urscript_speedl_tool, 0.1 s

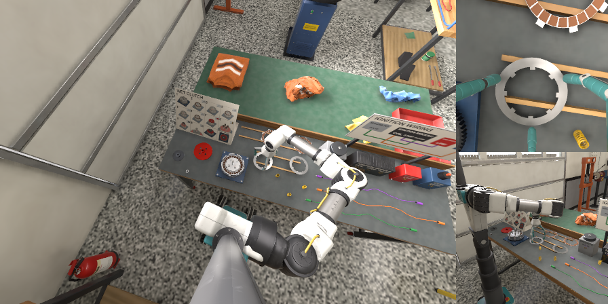R 231 1084 381, 0 100 0, 81 0 -59, 114, tips 0 -64 200, 55 32 200, -55 32 200. Base. Camera 1116, 0 93 37, 100 0 0

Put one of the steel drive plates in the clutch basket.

speedl(in_tool([-0.002, -0.001, 0.026, 0.00, 0.00, 0.00]), a=5)
rq_move(86)
set_thumb([0.000, 0.000, 0.000])
set_index([0.000, 0.000, 0.000])
set_middle([0.000, 0.000, 0.000])
set_base([0.000, 0.000, 0.00])
